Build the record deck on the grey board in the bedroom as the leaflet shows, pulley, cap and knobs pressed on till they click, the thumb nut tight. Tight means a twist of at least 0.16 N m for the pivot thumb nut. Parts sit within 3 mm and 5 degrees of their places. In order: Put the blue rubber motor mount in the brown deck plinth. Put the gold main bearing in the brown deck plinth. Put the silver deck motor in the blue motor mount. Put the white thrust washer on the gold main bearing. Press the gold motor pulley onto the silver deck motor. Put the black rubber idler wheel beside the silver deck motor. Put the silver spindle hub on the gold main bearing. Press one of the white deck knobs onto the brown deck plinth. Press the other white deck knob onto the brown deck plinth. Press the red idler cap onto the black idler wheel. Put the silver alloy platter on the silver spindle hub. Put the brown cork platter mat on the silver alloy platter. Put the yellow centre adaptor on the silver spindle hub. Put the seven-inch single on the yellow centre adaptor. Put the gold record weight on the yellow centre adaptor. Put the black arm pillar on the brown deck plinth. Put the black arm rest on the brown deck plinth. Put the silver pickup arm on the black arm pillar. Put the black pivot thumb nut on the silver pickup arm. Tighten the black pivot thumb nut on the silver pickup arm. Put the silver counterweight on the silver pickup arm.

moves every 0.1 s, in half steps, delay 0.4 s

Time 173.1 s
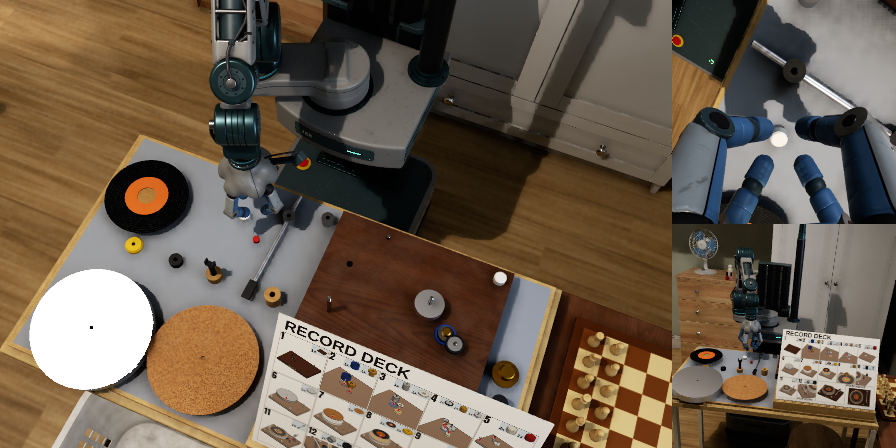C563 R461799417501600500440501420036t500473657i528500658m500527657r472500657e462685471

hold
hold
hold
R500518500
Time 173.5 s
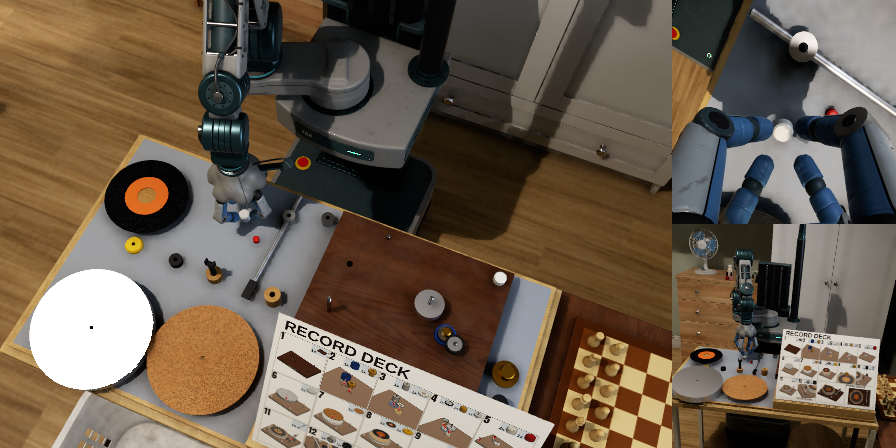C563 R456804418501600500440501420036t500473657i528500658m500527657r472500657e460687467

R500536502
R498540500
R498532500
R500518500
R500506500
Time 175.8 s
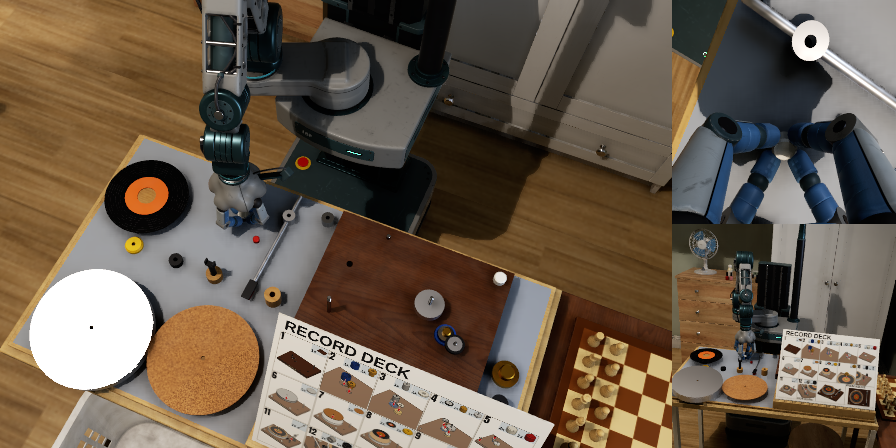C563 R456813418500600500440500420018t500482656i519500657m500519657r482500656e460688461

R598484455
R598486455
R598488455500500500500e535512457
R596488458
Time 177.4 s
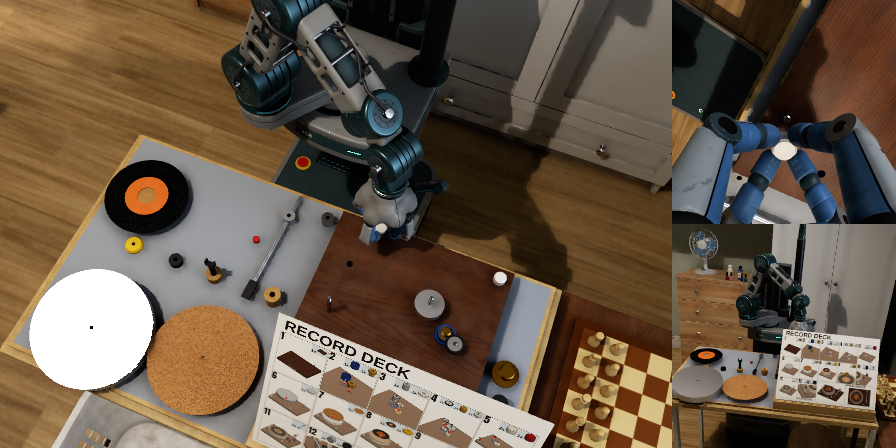C563 R526797402500600500439500421018t500482656i518500657m500519657r482500656e486689444

hold
R500500500
R500504500
R502506498
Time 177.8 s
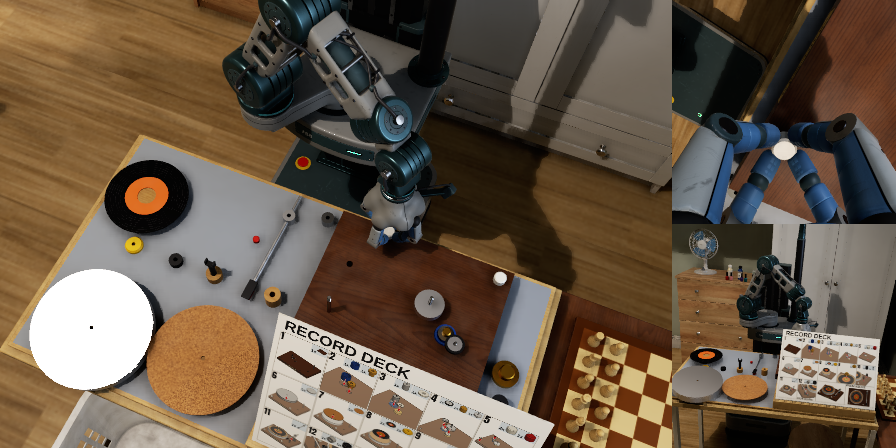C563 R529799401500600500439500421018t500482656i519500657m500519657r482500656e488691442

R500508498
R500508500
R498510500
R500510500
R500512498
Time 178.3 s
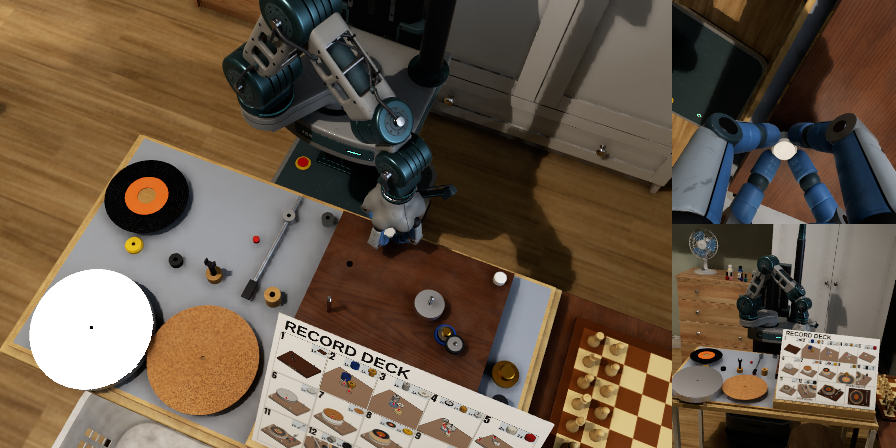C563 R529800401500600500439500420018t500482656i519500657m500519657r482500656e489691441

R500508500
R500504500
Rt500510495i482499491m500482490r516499492
Rt500509496i484499492m500483491
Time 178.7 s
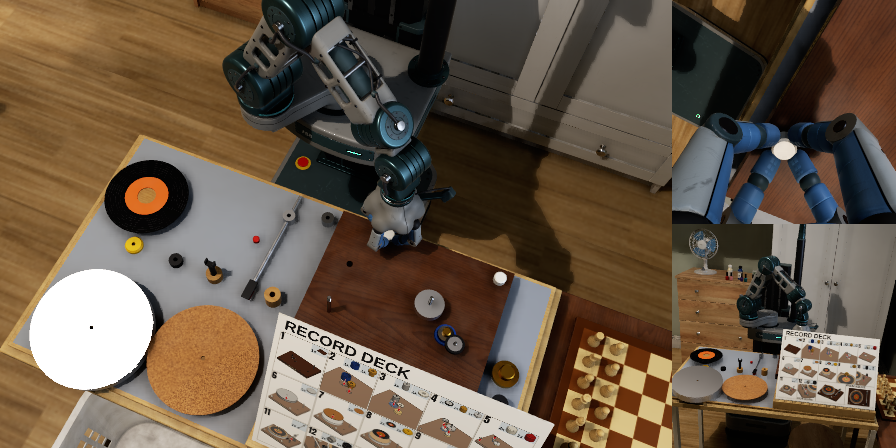C563 R529802401500600500439500420018t500482656i519500657m500519657r482500656e490691440

Rt500511495i481499490m500480489r518499491
R500500498t500505498i490500496m500490496r509500496
R500498498t500499500i501500500m500501500r499500500
R500496498t500498500i502500500m500502500r498500500
Rt500496500i504500500m500504500r496500500
R500490500t500496500i504500500m500504500r496500500
R500476500i504500500
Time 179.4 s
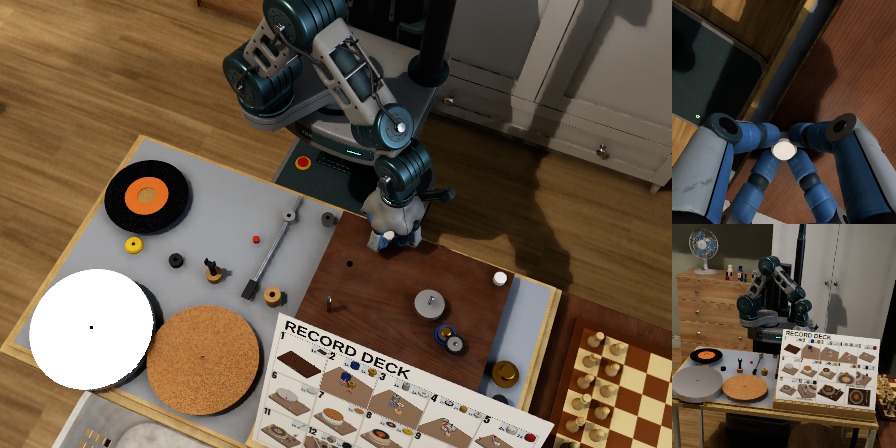C563 R529803401500600500439500420019t500481657i519500657m500519657r481500657e490692440

R500474500t500498500i503500500m500503500
Rt500498500i503500500m500502500r498500500
Rm500502500r498500500
hold
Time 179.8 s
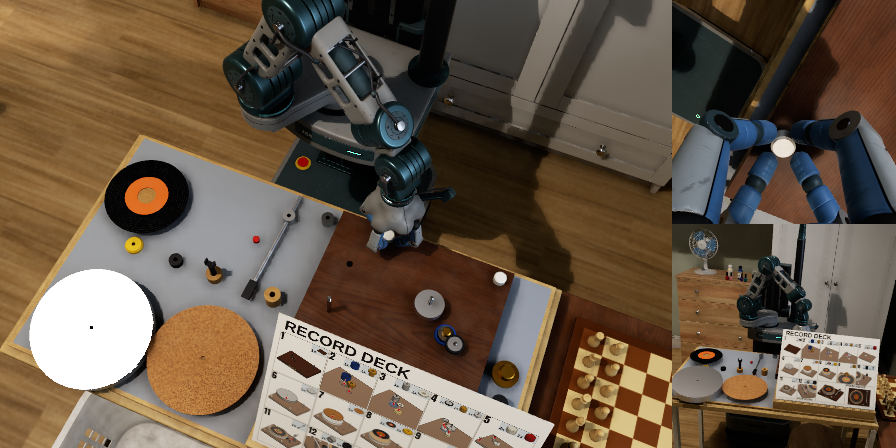C563 R529801401500600500439500420027t500477657i523500657m500523657r477500657e490691440

Rt500499500
Rt500496502i506500502m500504502r494500502
Rt500480506i521500505m500520506r479500505
Rt500457506i566500500m500544506r434500500
Rt500442500i578500491m500558500r422500491
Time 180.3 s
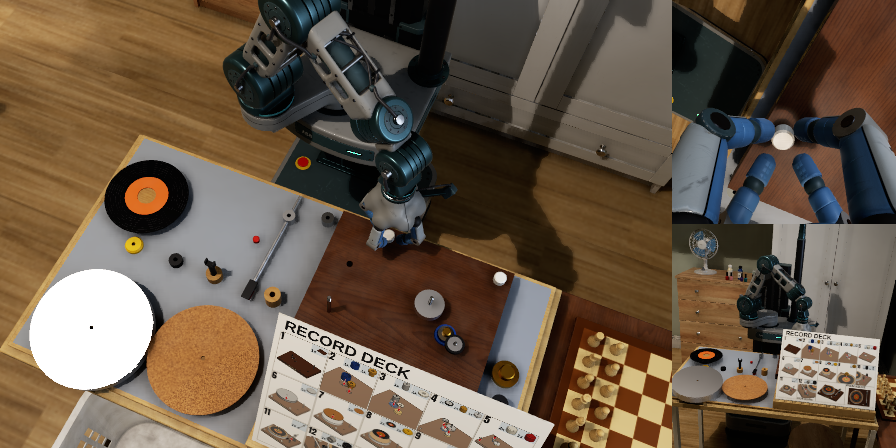C563 R529799401500600500439500420032t500475657i526500657m500526657r474500657e488690442

Rt500454496i569500483m500551495r430500483
Rt500471494r460500482
Ri520500487r481500488
Ri512500491m500506498r490500493
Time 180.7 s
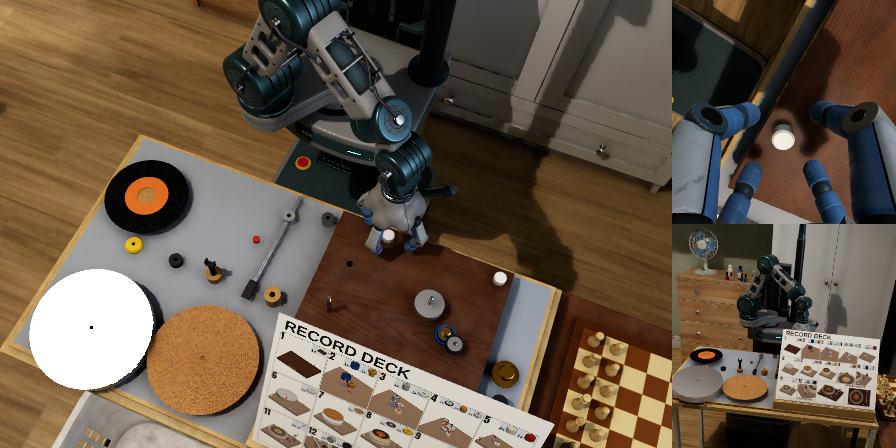C563 R529799401500600500439500420068t500456663i546500662m500542663r454500662e488690442

Ri511500491r493500494
R498486500t500511500i507500494m500489500r492500493
R498460502
R489436508t500510499
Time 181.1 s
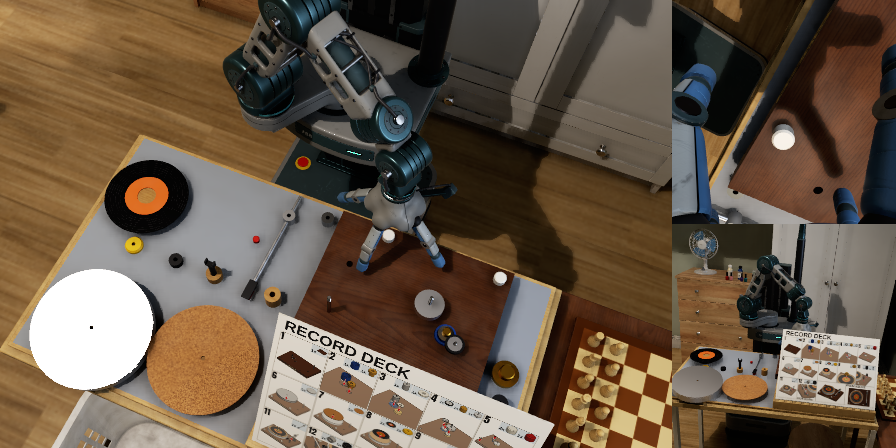C563 R529799401500600500439500420161t500408658i614500647m500591658r386500646e488690442

R472424522t500509499m500490499
R449438539t500510499m500490499
R426470557t500512500m500490500
R412500561t500512500m500489500
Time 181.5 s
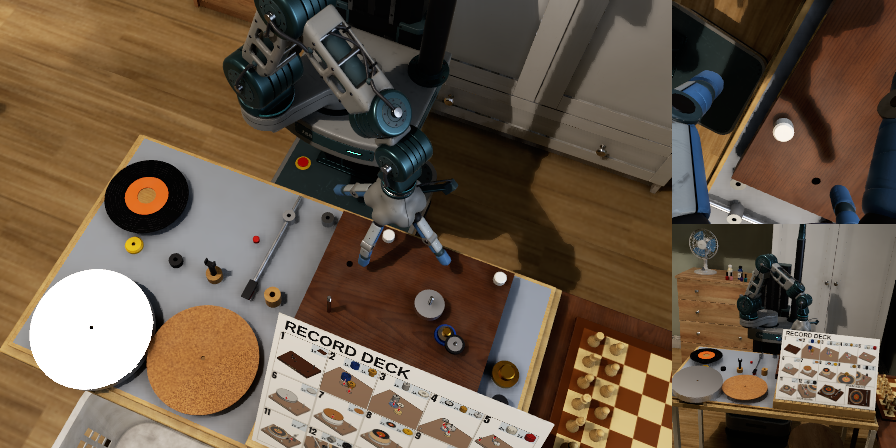C563 R529793401500600500439500420148t500417658i623500639m500583658r377500639e487689443

R403514552t500512500m500488500
R398518529t500512500m500489500
R394520508t500512500m500489500
R395520488t500512500m500488500
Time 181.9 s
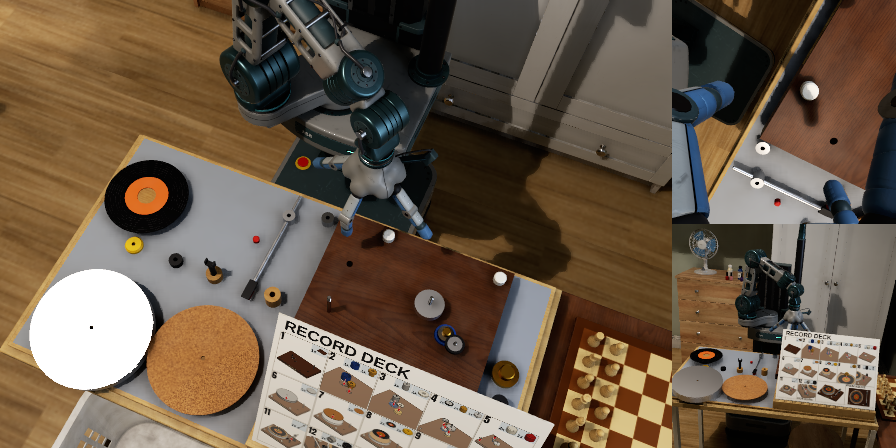C563 R517783410500600499439500420125t500429657i624500638m500573658r376500638e475685456

R397518472t500512500m500488500
R403522463t500512493m500488500
R407528461t500512483m500488492
R418540467t500512475m500487483
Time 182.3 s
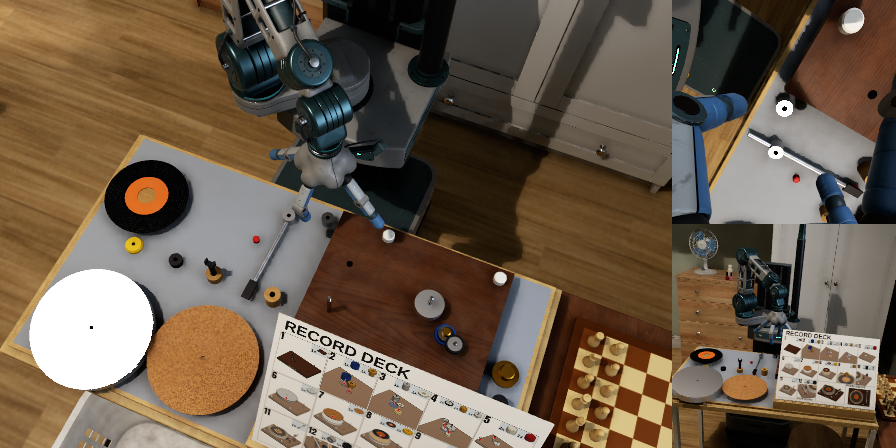C563 R498786416501600499440500420101t500442657i624500638m500562658r376500638e465685469

R431554475t500512477m500488476
R448564484t500511485m500488476
R463566488t500510493m500489483
R477558494m500490491e494522459
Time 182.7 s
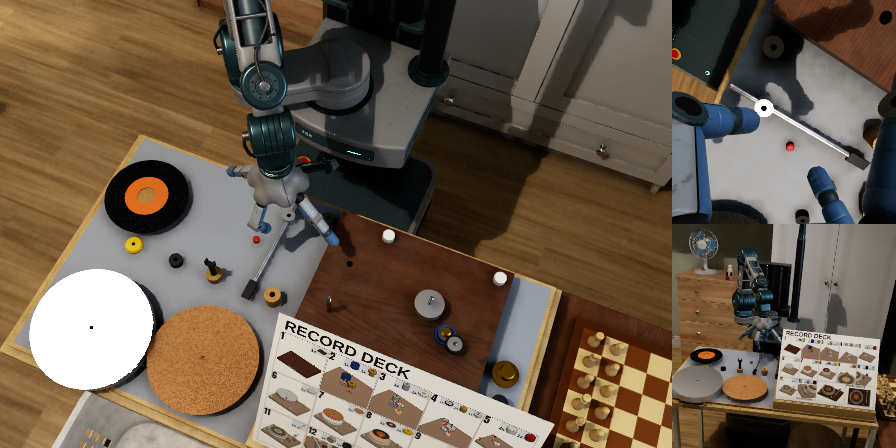C563 R475792408501600500440501420067t500460647i624500638m500545655r376500638e465685467

R486546496t500505500m500491497
R490532498t500504500m500494499
R494518497t500501500m500499499
R498508500t500503497i499500501m500495496r502500501
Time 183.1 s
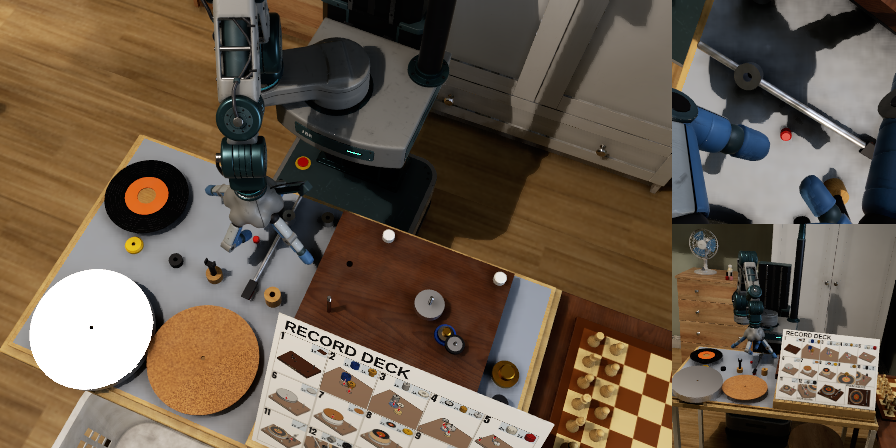C563 R465804405501600501439501420042t500472628i624500638m500532631r376500638e463688456

Rt500501500i500500499m500499500r501500500
Rt500503498i499500501m500495497r502500502
Rt500505497i495500504m500493495r505500504
Rt500506495i493500506m500491493r506500505
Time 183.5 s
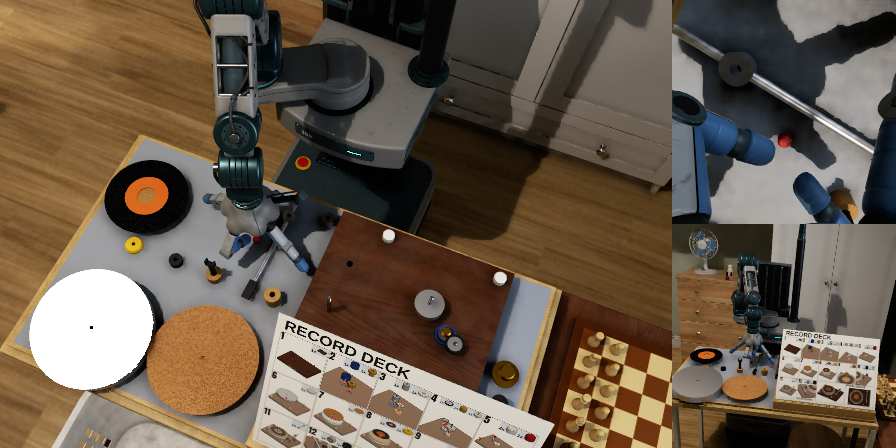C563 R462812405500600500439500420029t500477627i624500638m500525627r376500638e462691450

R500508500t500498502i502500499m500502503r498500498
R500524498
R501534496r495500496
R501532496
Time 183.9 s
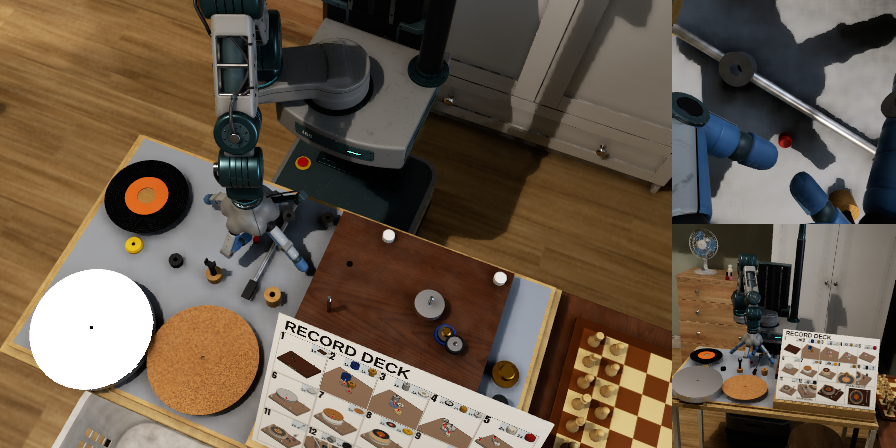C563 R462812405500600500439500420021t500480625i623500639m500520625r378500640e462691450

R500528498
R500524500
R498518500i501500499
R498514500t500505500i499500501m500495500
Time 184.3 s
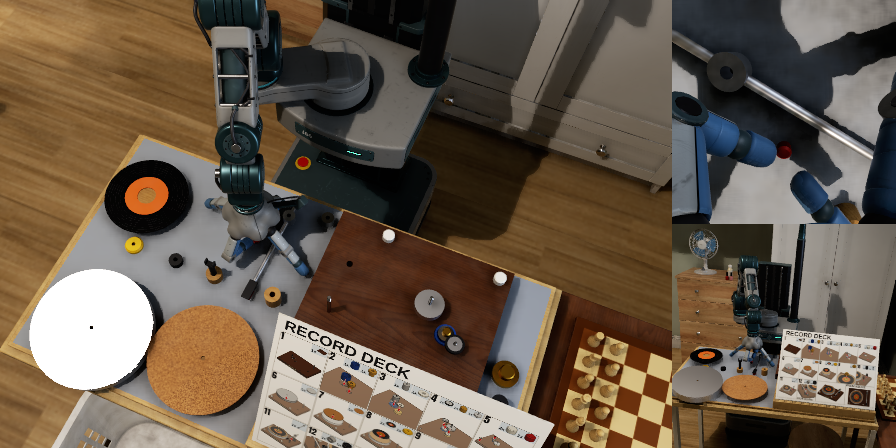C563 R462817404500600500439500420024t500478627i624500639m500521627r376500638e463692447

hold
Rm500495500r503500503
Rt500505500i497500503m500495500
Rt500505500m500495500
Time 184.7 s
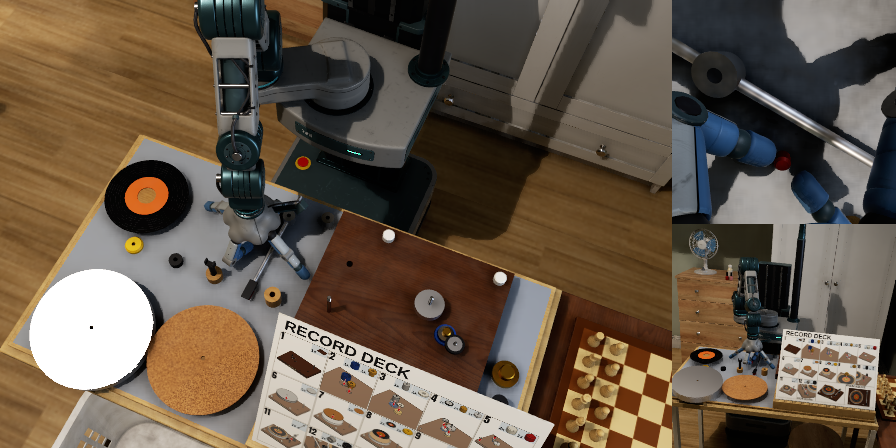C563 R462820404500600500439500420025t500478627i627500635m500522628r373500635e462694443

Rm500495500
Rt500505500m500495500
Rt500500499m500499499
Rt500501498i495500505m500498497r506500506
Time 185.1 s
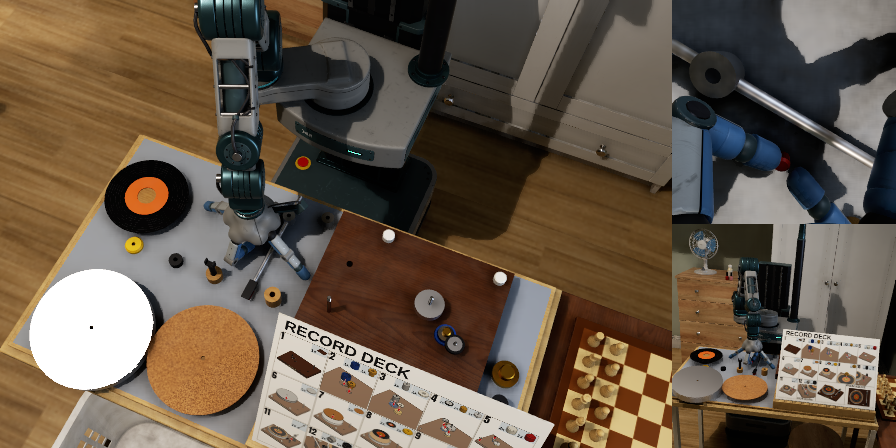C563 R462820404500600499439500420013t500485627i627500635m500516628r372500634e462694443

Ri493500507m500497496
R500510502t500502499
Rm500498499r507500507
hold
Ri493500507
Rm500498499
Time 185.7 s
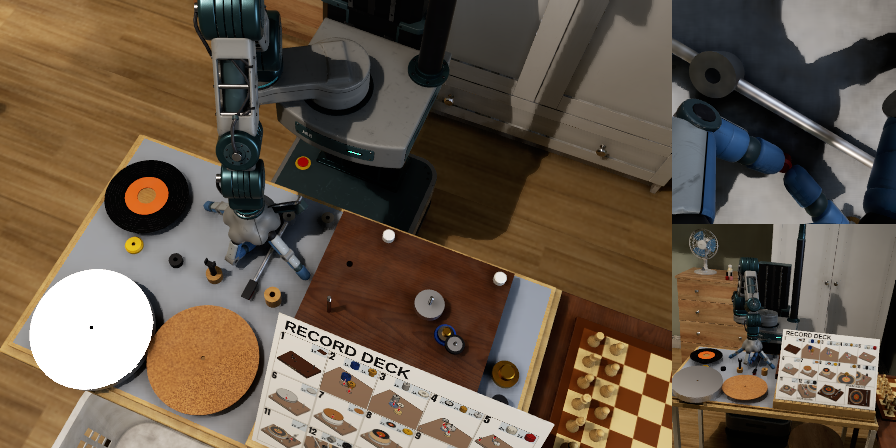C563 R462820404500600499439500420007t500487627i627500635m500513627r372500634e462694443

Rr507500507
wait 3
R500496500
R500480500
R500470500i493500507m500498499r507500507
R502464502t500502499i492500506r508500506
R502464498i493500506r508500506
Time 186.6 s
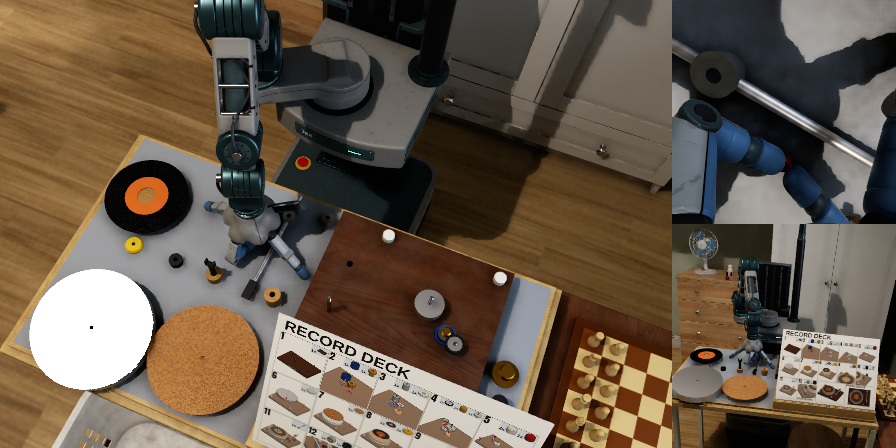C563 R462820404500600499439500420006t500488626i626500636m500512626r373500635e462694443

R503464496r507500505
R505464495i494500505r507500505
R507464497i498500502r507500505
R511464496i500500499r507500504
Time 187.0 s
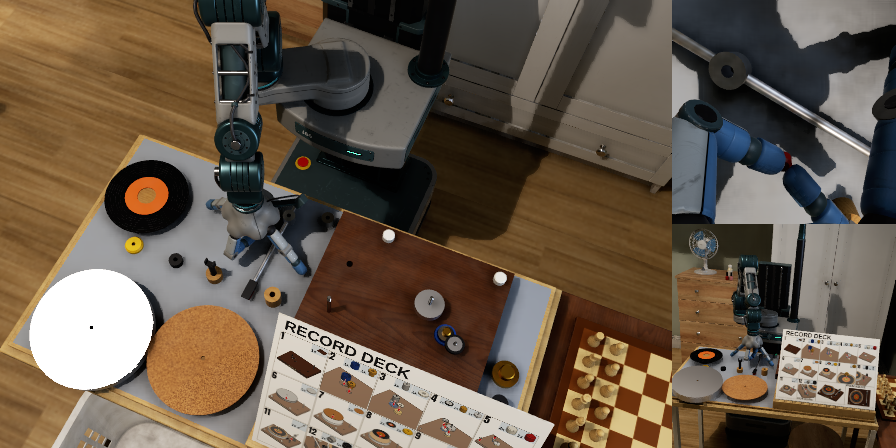C563 R462813404500600500439500421006t500488627i617500644m500513627r383500644e463692448

R513466492m500498499
R516468488
R520470489
R527468482
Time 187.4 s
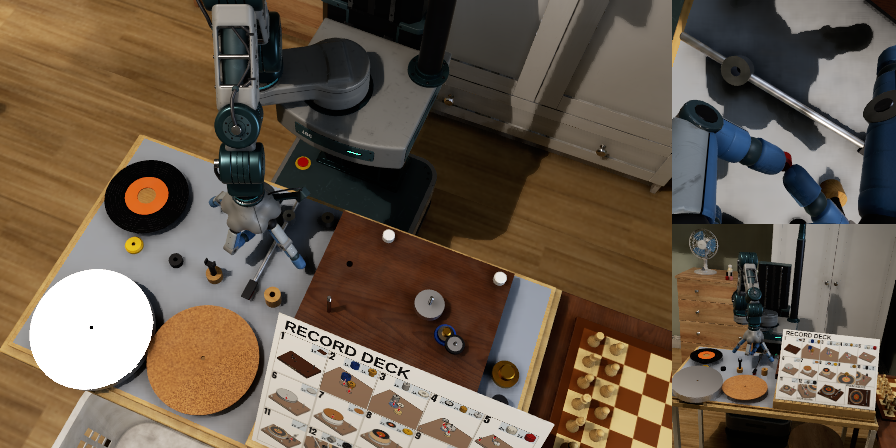C563 R463807403500600500439500421006t500488627i611500649m500513627r390500649e463689453

R539466474
R556470464
R572476454
R583486448
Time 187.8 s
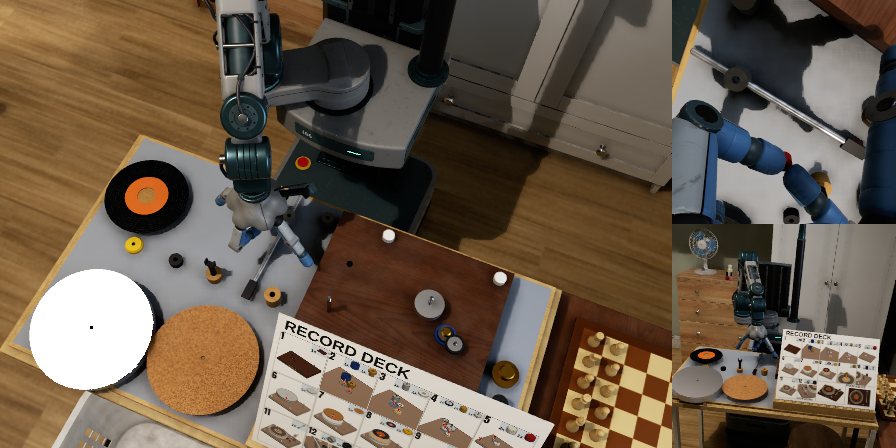C563 R467799401500600500439500420006t500488627i613500647m500513628r394500651e464687456

R585496446i501500499r499500500
R585500448
R582500452
R582500452e538520449
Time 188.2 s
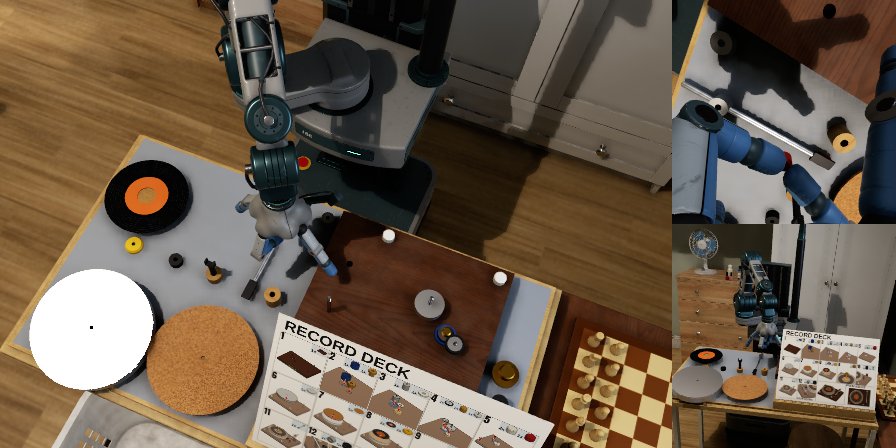C563 R480793393500600500439500421006t500488627i613500647m500513628r394500651e467687453

R583500448
R581502450
R581504448
R581504448
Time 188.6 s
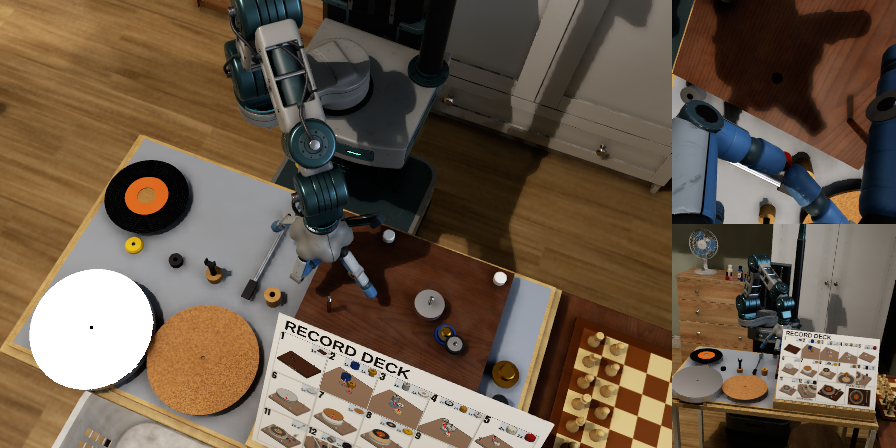C563 R498792382500600500439500421006t500488627i614500647m500513628r393500651e476689441

R581500450
R581498450
R581496450
R583498448
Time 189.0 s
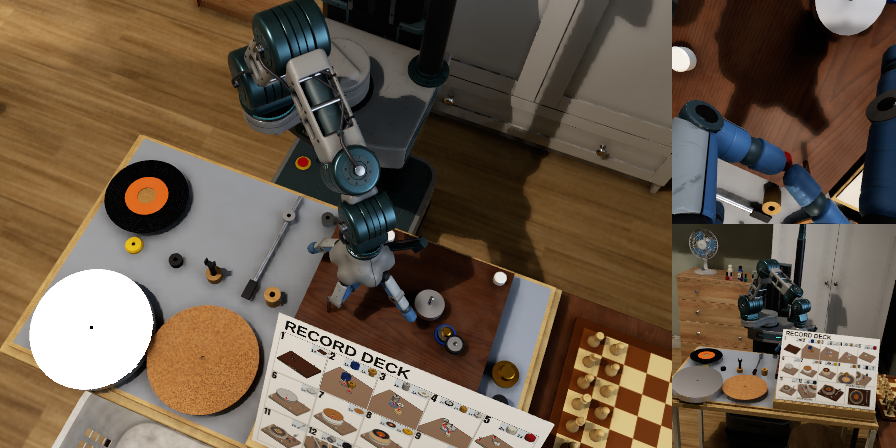C563 R516793371500600500439500421006t500488627i614500647m500513628r393500651e485694429

R585500448
R585502450
R578504451
R567516458
